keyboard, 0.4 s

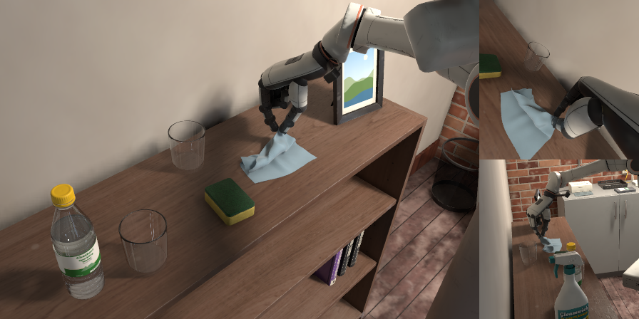R 112 630 933, 0 100 0, -92 0 39, 0, tips 21 56 175, 24 76 177, 9 64 89, -14 61 79, -31 59 72. Camera 1631, 2 62 79, 100 -3 0

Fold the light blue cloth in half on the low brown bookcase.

> d2 r3 e4
